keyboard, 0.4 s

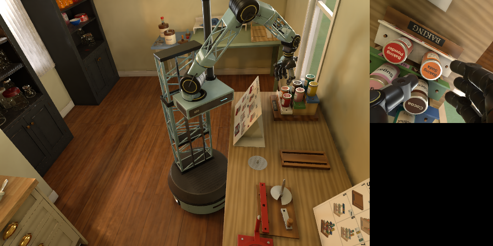R 583 865 1401, 5 100 3, -27 -2 96, 60, tips 0 -34 176, 30 39 178, 0 49 178, -30 36 178. Base. Camera 1084, -8 64 77, 99 12 0

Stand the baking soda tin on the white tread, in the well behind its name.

> a44 r55 w8 x1
